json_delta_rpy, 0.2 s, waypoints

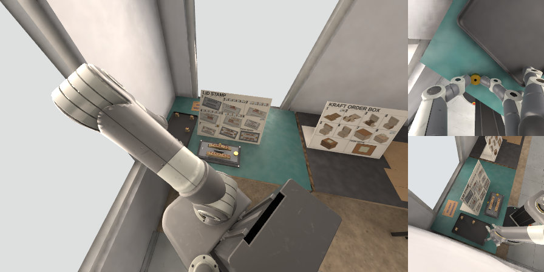R 472 -28 23, 0 1 -100, -29 -96 -1, 19, tips 0 -23 175, 30 106 171, 0 19 177, -30 107 171. Base. Head -42 54. Camera -6 107 828, 43 -40 -81, -68 -74 0

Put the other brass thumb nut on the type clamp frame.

{"arm": {"position": {"x": 0.0, "y": 0.0, "z": -0.3}, "rotation": {"roll": -0.1, "pitch": 0.0, "yaw": 0.0}, "grip": 0.03, "thumb": {"thumb_x": 0.0, "thumb_y": 12.7, "thumb_z": -4.1}, "index": {"index_x": 0.0, "index_y": -6.0, "index_z": 3.0}, "middle": {"middle_x": 0.0, "middle_y": -19.9, "middle_z": -8.1}, "ring": {"ring_x": 0.0, "ring_y": -2.0, "ring_z": 1.0}}, "base": {"forward": -0.1, "left": 0.0, "turn_left": 0.0}}
